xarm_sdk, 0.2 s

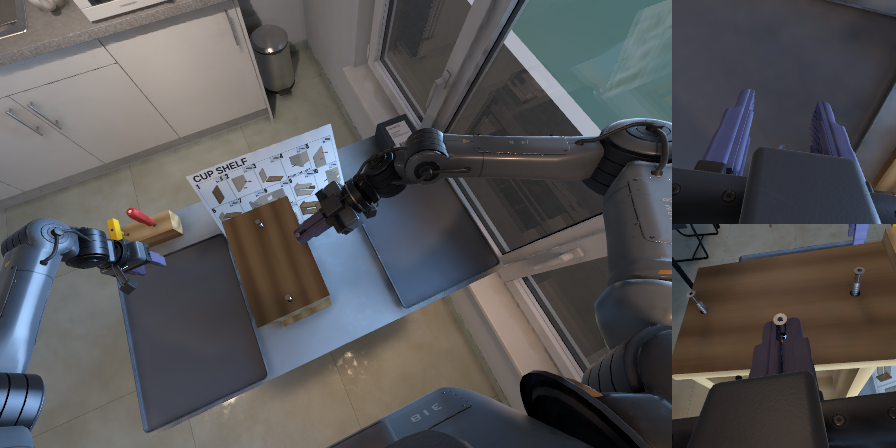R 398 -30 373, -8 90 -44, 100 9 0, 6. L 555 386 156, 0 -4 -100, 1 -100 4, 47. Base. Camera 209 -21 949, 30 -13 -94, -40 -92 0
right.set_servo_cartesian([397.5, -30.0, 373.5, -179.8, -64.0, 94.9])
right.set_gripper_position(50)
left.set_servo_cartesian([554.9, 385.9, 155.8, 177.8, -0.2, 0.8])
left.set_gripper_position(428)
base.move(0.0, 0.0, 0.0)

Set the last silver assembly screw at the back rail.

right.set_servo_cartesian([397.8, -29.9, 370.7, -179.9, -63.9, 95.1])
right.set_gripper_position(43)
left.set_servo_cartesian([554.8, 386.0, 155.8, 177.8, -0.1, 0.8])
base.move(0.1, 0.0, 0.0)
